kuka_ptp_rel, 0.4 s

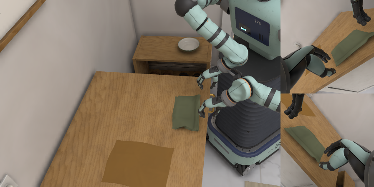R joints 125 12 -104 112 -137 115 -56, 402 29 94, 9 -7 -99, 79 -60 12, 29, tips 12 19 104, 18 60 105, 3 61 105. L joints 52 67 -44 128 69 -68 54, 498 153 94, 9 -7 -99, -79 60 -12, 29, tips 12 -18 104, 18 -60 105, 3 -61 105. Torso joints 175. Camera 1005 678 1004, -27 -64 -72, -84 52 -14

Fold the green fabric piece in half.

R: PTP_REL {A1 -0.05, A2 0.09, A3 -0.03, A4 0.01, A5 -0.03, A6 -0.07, A7 -0.02}
R: GRIP(29.5)
L: PTP_REL {A1 2.28, A2 -3.93, A3 -1.91, A4 -2.50, A5 -1.01, A6 -3.37, A7 2.66}
L: GRIP(34.2)
L: SET_thumb({thumb_x -0.1, thumb_y 3.8, thumb_z 0.0})
L: SET_index({index_x 0.0, index_y -3.9, index_z 0.0})
L: SET_middle({middle_x 0.0, middle_y -3.9, middle_z 0.0})
